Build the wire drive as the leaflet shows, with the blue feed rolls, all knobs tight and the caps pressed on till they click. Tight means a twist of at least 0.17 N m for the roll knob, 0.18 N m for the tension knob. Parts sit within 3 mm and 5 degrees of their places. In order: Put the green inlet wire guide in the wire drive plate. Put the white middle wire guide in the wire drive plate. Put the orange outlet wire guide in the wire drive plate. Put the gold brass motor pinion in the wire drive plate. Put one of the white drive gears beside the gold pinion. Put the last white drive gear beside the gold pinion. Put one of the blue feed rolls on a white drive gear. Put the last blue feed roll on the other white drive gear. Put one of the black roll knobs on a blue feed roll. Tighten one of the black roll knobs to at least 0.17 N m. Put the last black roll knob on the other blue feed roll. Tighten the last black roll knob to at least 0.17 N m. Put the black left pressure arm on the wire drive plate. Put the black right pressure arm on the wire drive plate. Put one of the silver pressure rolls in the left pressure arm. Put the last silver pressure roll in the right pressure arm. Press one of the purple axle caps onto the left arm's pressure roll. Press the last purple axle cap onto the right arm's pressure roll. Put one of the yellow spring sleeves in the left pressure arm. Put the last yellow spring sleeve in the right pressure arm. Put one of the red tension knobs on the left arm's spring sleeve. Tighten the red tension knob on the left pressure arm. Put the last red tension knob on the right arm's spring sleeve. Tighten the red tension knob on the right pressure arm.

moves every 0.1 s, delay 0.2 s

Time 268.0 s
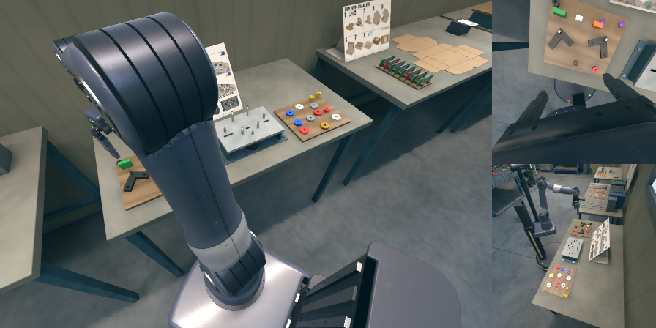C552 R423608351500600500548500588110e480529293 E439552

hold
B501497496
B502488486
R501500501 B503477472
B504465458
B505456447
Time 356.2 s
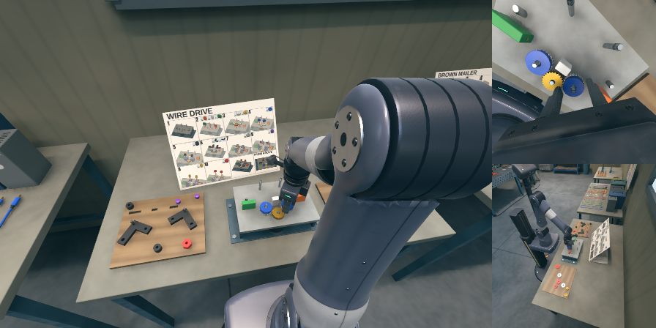C546 R534645350500600500543500590047e532529288 E490546

R469476492500499500500
R455484488
R447494485
R443502484500500500490
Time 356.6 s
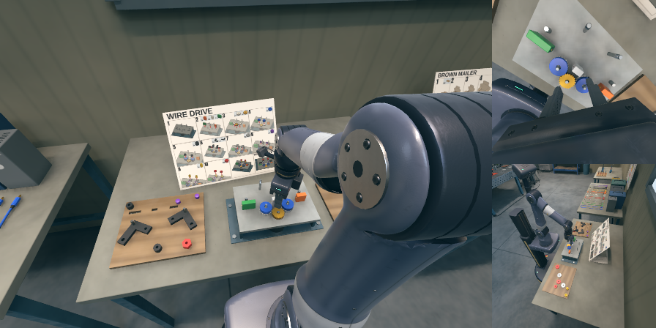C546 R521636347500600500543500591047e531528279 E490546

R443507484
R443508483499499501500
R444509484
R442510484500499501500
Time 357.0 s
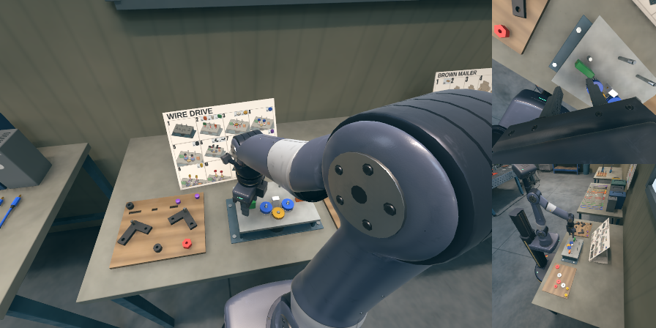C546 R496637340501600500542500591047e527528280 E490546

R442510484
R443510484
R443511484
R442511484500499501500
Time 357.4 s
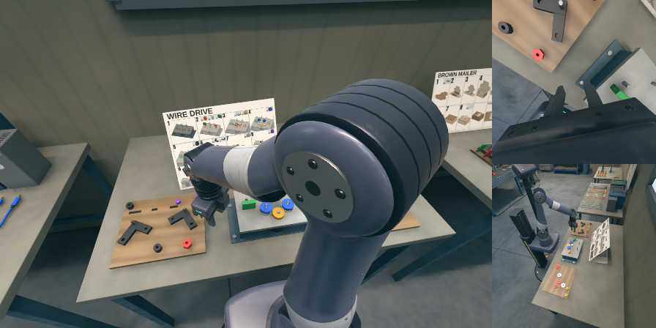C546 R471641333501600500541499591037e517530286 E490546

R443511485
R444512485
R450513487
R457514488499499501500
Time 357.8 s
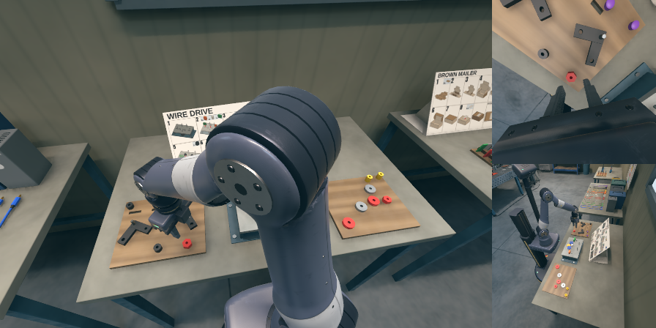C546 R447646326501600500541499591037e502535290 E490546

R469515491
R480517494
R490514497
R497510499
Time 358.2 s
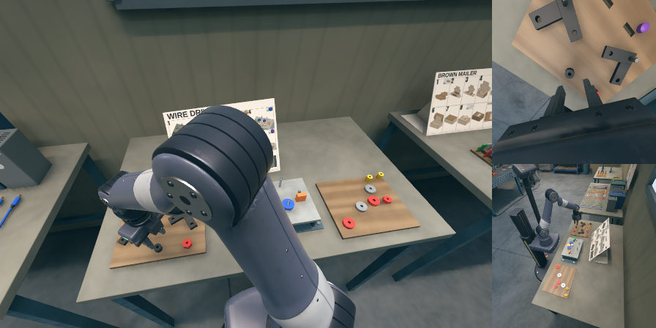C546 R432653322501600500540500592037e490541292 E490546

R500505500
hold
hold
hold
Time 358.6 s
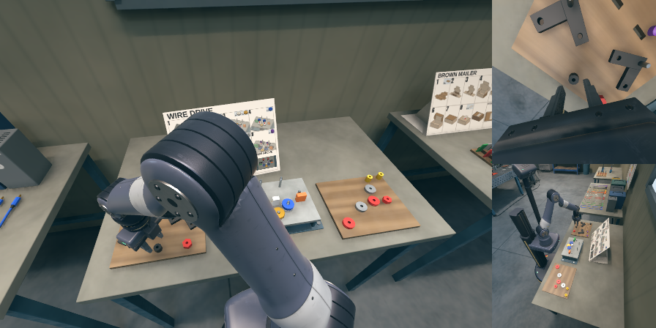C546 R431656322500600500540500592037e488542293 E490546

hold
R500503500500493501500
R500508501500484501500
R500511501500476500500
R500512501500472500500
R500514500500479500500
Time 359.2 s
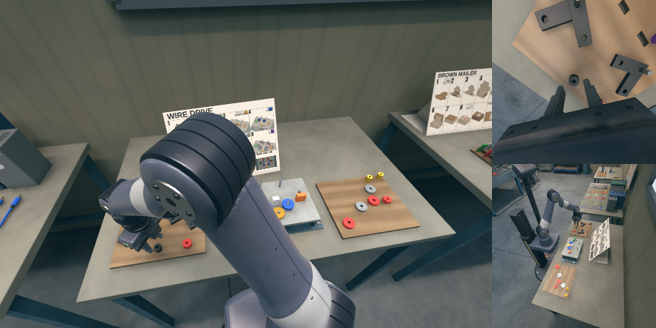C546 R431658322500600499524501597037e487543294 E490546

R501516499500489500500
R501513499501496500500
R501507500501499500462
R501503500
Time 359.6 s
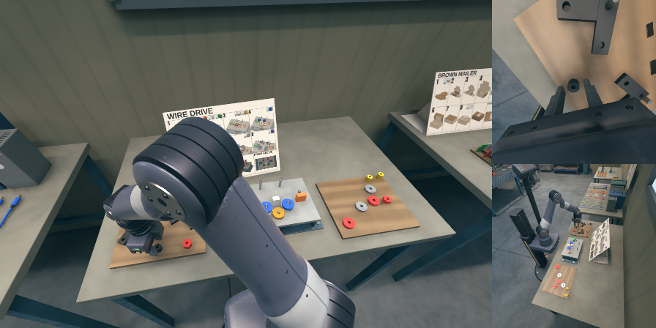C546 R430665322500600499498501600037e483546295 E490546

hold
hold
R501499499
hold
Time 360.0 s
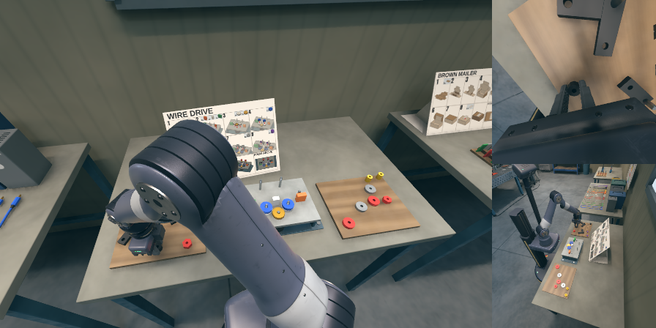C546 R430666322500600500498500600022e483546296 E490546

hold
hold
R502494500
R504487501
R514480504500498500500
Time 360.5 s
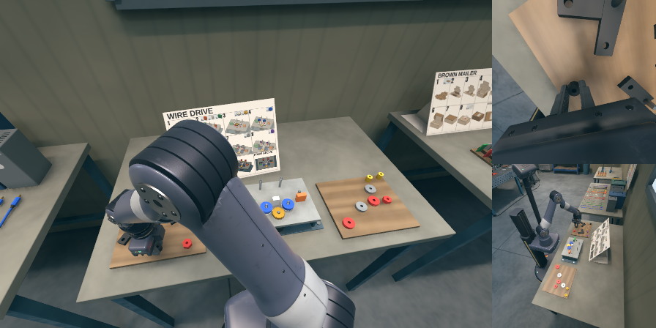C546 R430666322500600500498500600022e483546295 E490546

R525477507500495500500
R539477511500486500500
R550478514500478500500
R556480515500473500500
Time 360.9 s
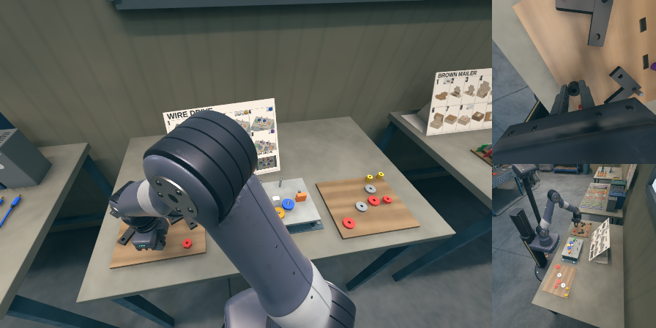C546 R438657324500600500492500600022e494539293 E490546

R558482515500471499500
R558483515500471499500
R558483516500471499500
R558482516500470499500
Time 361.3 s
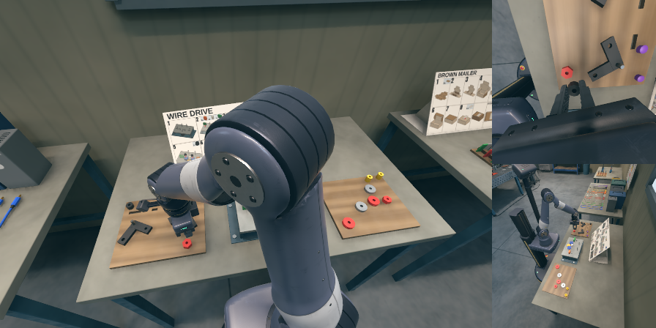C546 R462649331500600500453500588022e511532290 E490546

R557482517500470499500
R557482516500470499500
R556482516501471499500
R552483515501473500500
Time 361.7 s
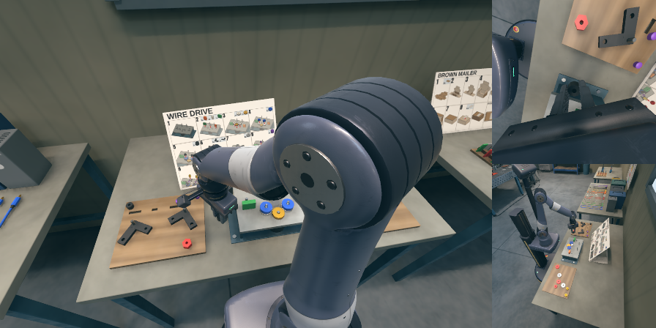C546 R486642338500600499420500560022e524529283 E490546

R548486514500476499500
R541493512500483499500
R534500510500490499500
R522508507
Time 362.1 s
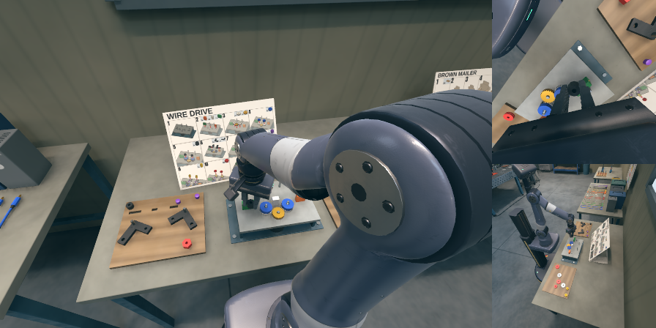C546 R508635344500600500403500526022e530528278 E490546

R510512504500499499500
R504511502
R501507501
R501503500
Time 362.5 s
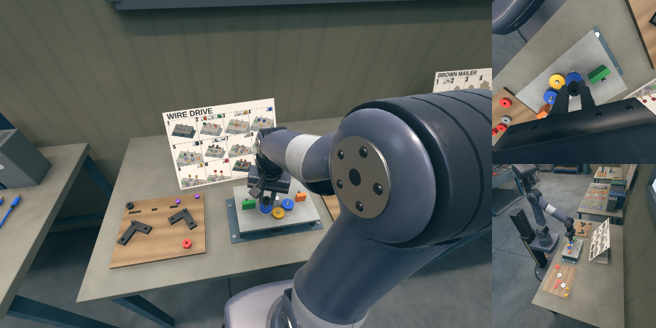C546 R515639346500600500402500520022e530528282 E490546

hold
hold
hold
R499502501
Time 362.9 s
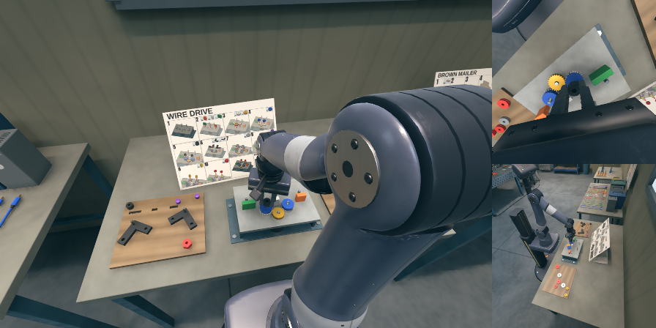C546 R516640346500600500402500520022e529528282 E490546

R499504501
R500506501
R501506500
R501506500
R501508500
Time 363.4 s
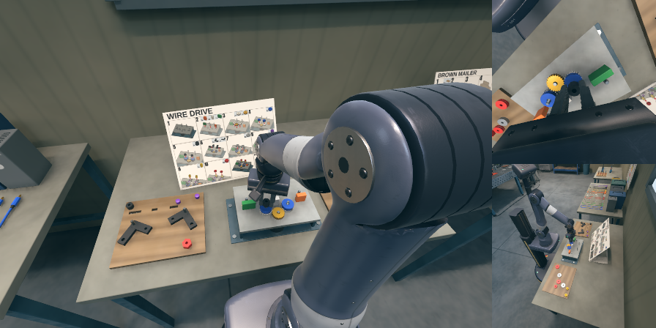C546 R515641347500600500402500520022e529528284 E490546

hold
hold
R501504500
R502501499
R502502499
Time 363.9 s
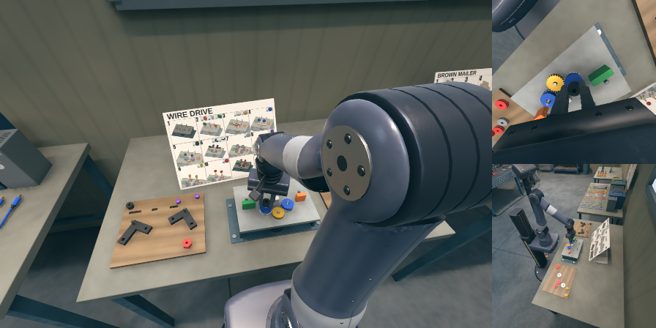C546 R515641342500600500402500519022e530528280 E490546

R501504500
R501506500
R501507501
R501504501
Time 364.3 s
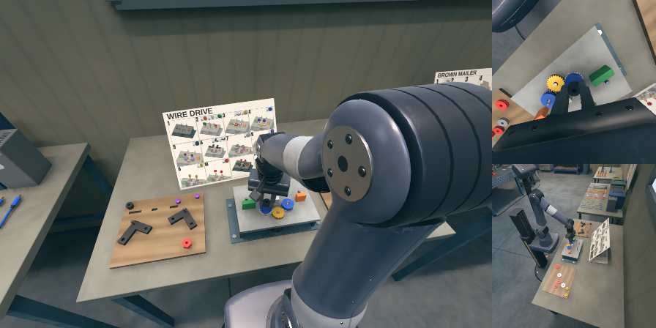C546 R516643347500600500402500520022e529529285 E490546

hold
hold
R500501502501523500500
R500501502501546500500
R500501501500555500500
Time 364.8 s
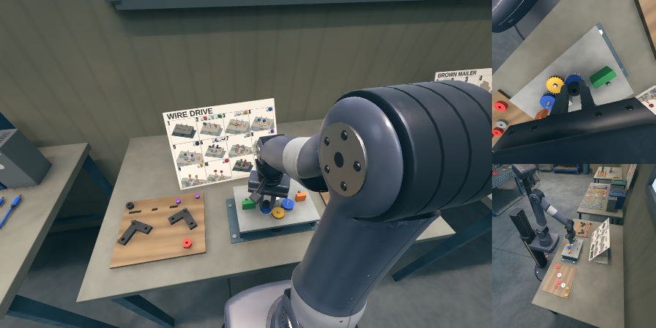C546 R516643347500600500403500524022e529529285 E490546

R501501501500556500500
R501501501501557500500
R501501501500557500500
R501501501500557500500
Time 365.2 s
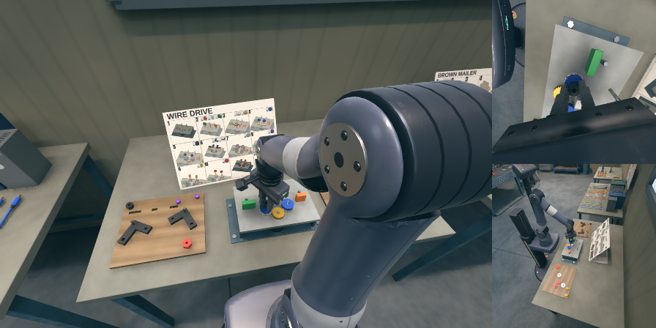C546 R515643347500600500450500587022e529529285 E490546

R501501501500556499500
R501501501500556500500
R501501501500556500500
R501501500500556500500
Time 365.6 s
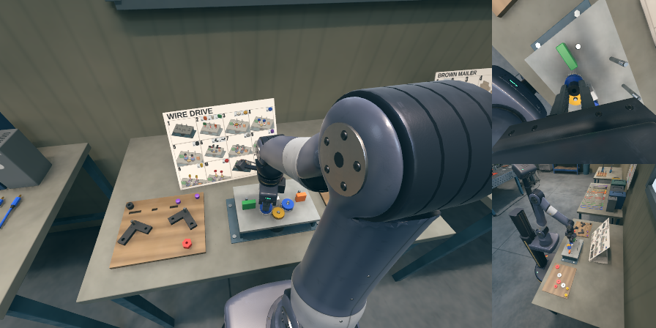C546 R515643347500600500532500595022e529529285 E490546

R501501500500557500500
R501501500500557500500
R501501500500557500500
R501501500500556500500
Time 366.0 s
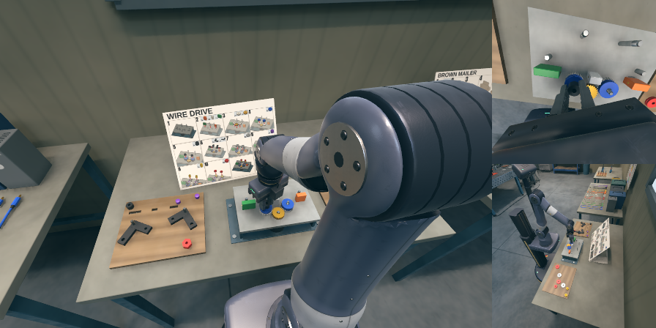C546 R515643347500600500592500540022e529529285 E490546

R501501500500557500500
R500500500500557500500
R500500500500556500500
R500500500500556500500
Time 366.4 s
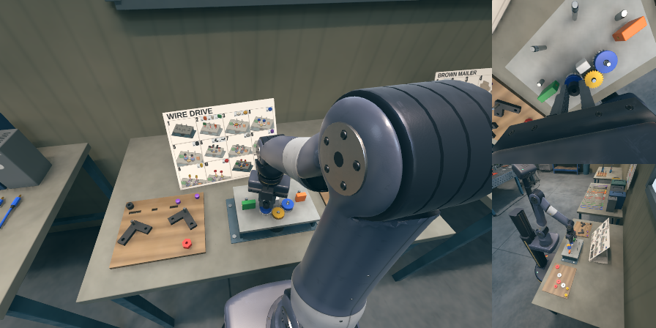C546 R516643347500600500591500458022e529529285 E490546

R500500500500557500500
R500500500500556500500
R499500500500557500500
R499500500500556500500
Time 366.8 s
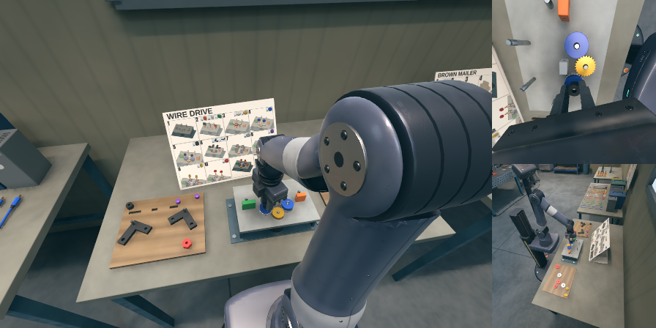C546 R516643347500600500530500405022e529529285 E490546

R499500500500552500500
R499500501500533500500
hold
R499500501500503501500
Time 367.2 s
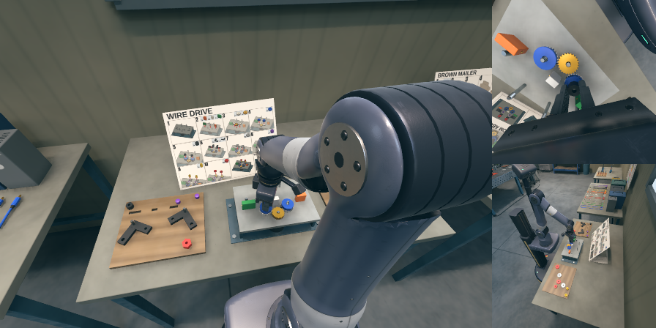C546 R516643347500600500455500411022e529529285 E490546

hold
hold
R499500501500500500514
R499500501500500500507
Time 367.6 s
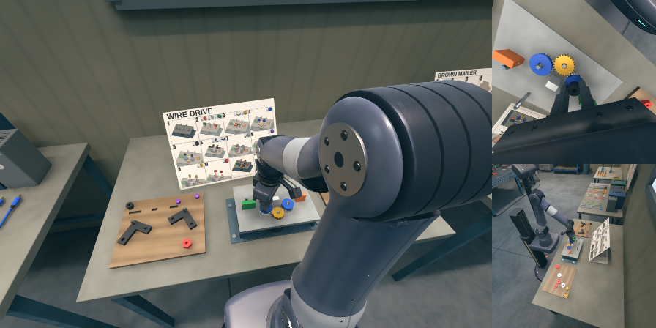C546 R516643347500600500451500413022e529529285 E490546

hold
hold
R501499499500496501500
R501499499500477501500
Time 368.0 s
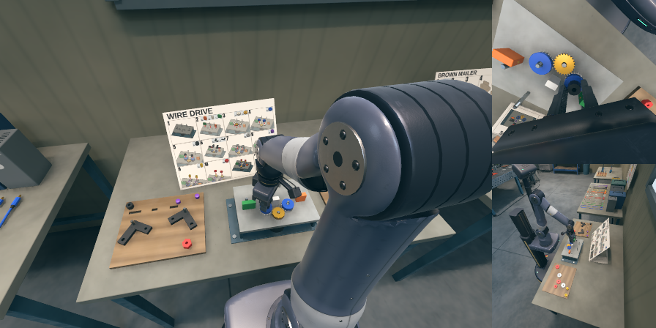C546 R516644347501600500451500413029e529529285 E490546

R500500500500456500500
R500500500500446500500
R500500500500444500500
R500500499500444500500
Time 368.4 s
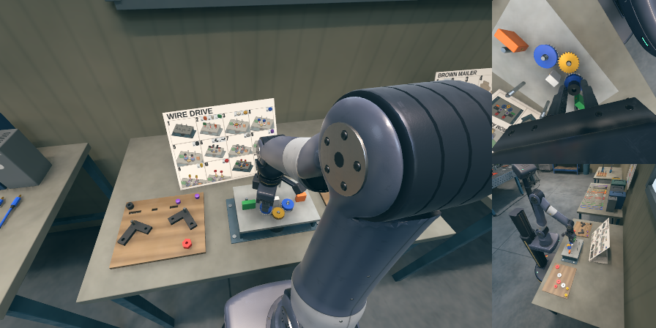C546 R516644347500600500493500400029e529529285 E490546

R500500499500444500500
R501500500500444500500
R501499500500444500500
R501499500500444500500
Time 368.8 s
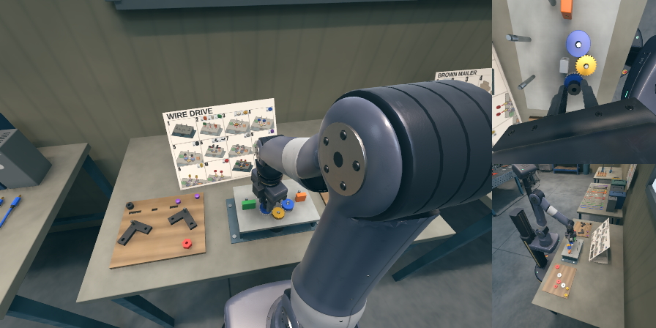C546 R515644347500600500569500428029e529529285 E490546

R501500500500444500500
R501500500500444500500
R501500500500445500500
R501499500500445500500
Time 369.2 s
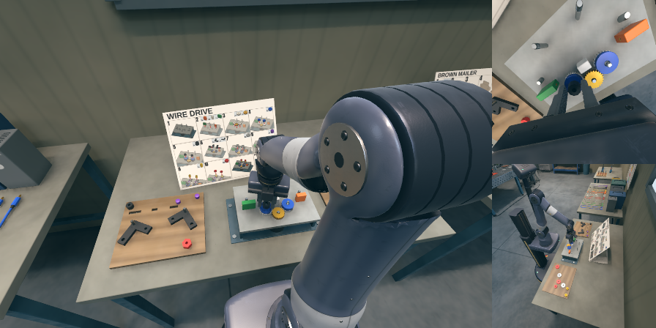C546 R516644347500600500600500504029e529529285 E490546

R500500500500444500500
R500500500500445500500
R501500500500445500500
R501499500500444500500
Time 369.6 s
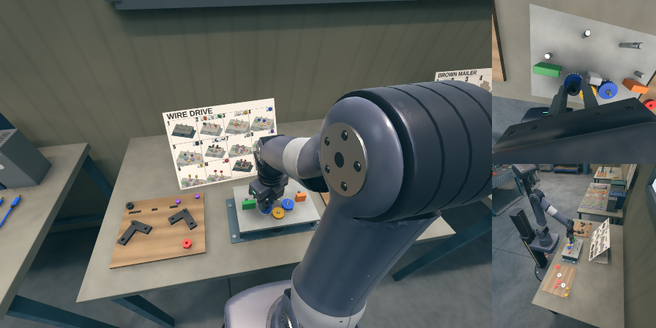C546 R515644347500600500564500577029e529529285 E490546

R500499499500444500500
R500500499500445500500
R501500500500444500500
R501500500500444500500
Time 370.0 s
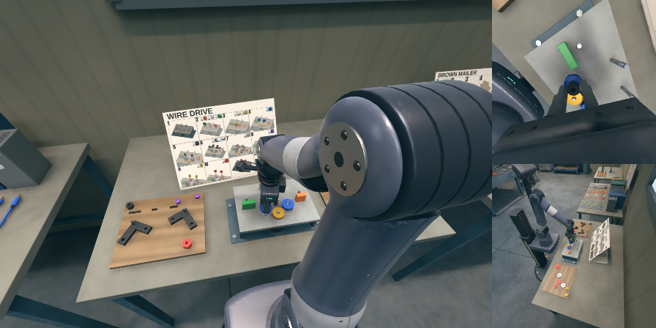C546 R515643347500600500486500599029e529529285 E490546

R500500500500445500500
R500500500500445500500
R500499500500448500500
R501499500500467500500
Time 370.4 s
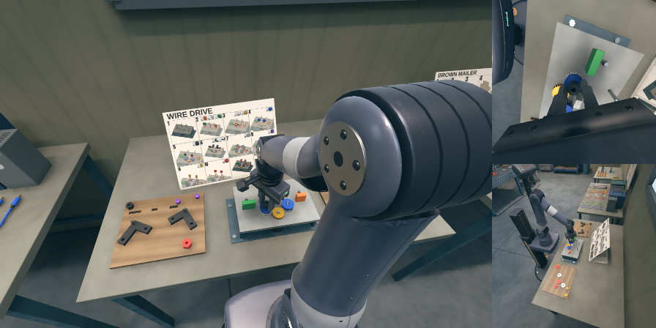C546 R515644347500600500417500556029e529529286 E490546

R501500500
hold
R500500499500500500471
hold
